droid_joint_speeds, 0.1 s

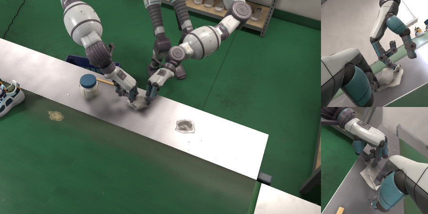R joints -35 108 60 81 120 -52 -44, 771 -559 837, -3 -4 -100, 75 66 -5, 20, tips 21 32 153, 22 90 155, 9 55 93. L joints 106 -5 -86 70 2 -30 71, 834 -468 823, 44 -47 -76, -53 55 -65, 0, tips 30 -55 100, 27 -51 150, 8 -54 93. Torso joints 292. Camera 1678 -797 1997, -55 25 -80, 37 93 4

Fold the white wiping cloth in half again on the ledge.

[0.05, -0.04, 0.00, 0.02, -0.02, -0.05, 0.01, 0.95, 0.000, 0.000, 0.000, 0.002, -0.015, 0.001, 0.000, 0.000, 0.000, 0.00, 0.00, 0.00, 0.00, 0.00, 0.00, 0.00, 1.00, 0.000, 0.000, 0.000, 0.000, 0.000, 0.000, 0.000, 0.000, 0.000, 0.000]
